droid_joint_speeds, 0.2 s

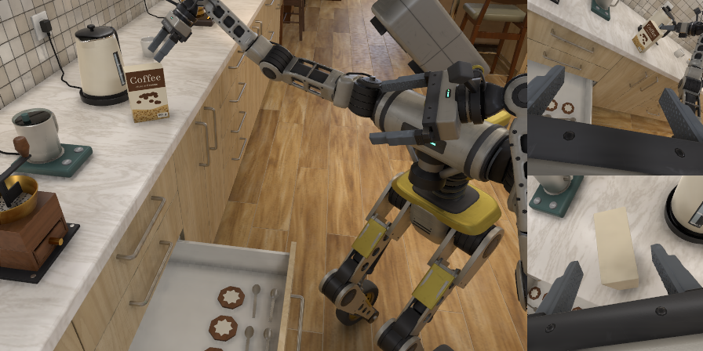R joints 98 73 -37 47 -118 91 -22, 442 -702 720, 69 -16 -71, -23 -97 0, 80. L joints 83 32 -20 122 -88 85 49, 351 51 815, 40 -85 -35, -76 -52 39, 110. Torso joints 287. Camera 904 440 1137, -49 -65 -58, -80 60 1

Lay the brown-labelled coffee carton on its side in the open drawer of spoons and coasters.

[-0.57, 0.08, 0.01, 0.07, 0.32, -0.43, 0.09, 0.27, 0.00, 0.00, 0.00, 0.00, 0.00, 0.00, 0.00, 0.00, 0.000]
